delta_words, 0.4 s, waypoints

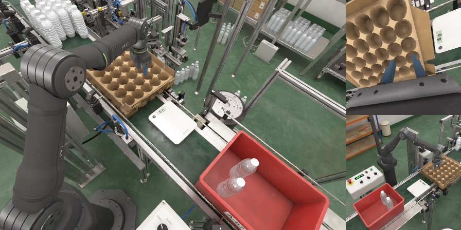R -93 664 658, 2 100 1, 65 -1 -76, 44. Camera 846, 8 85 51, 100 -9 0

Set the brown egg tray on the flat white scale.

R left 81 down 44 away 81 tipnear 1 ccw 5 tipleft 1
